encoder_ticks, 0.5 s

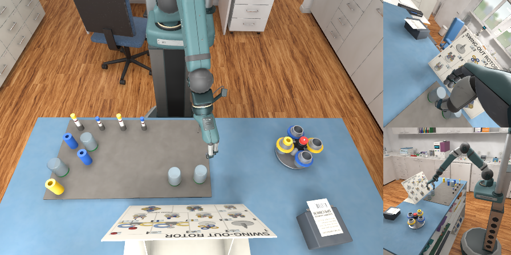R joints -12 37 102 5 -1, 646 145 174, -2 -1 -100, 97 23 -2, 44, tips 15 18 124, 21 76 125, 4 77 125. Torso joints 748. Base. Camera 1039 51 862, -56 5 -83, 2 100 4
1906,2471,3210,2103,2040,44,15,18,124,21,76,125,4,77,125,748,0,0,2048

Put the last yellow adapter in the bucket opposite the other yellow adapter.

2045,2496,3194,2092,2036,45,15,17,124,21,76,125,4,78,125,748,0,0,2048
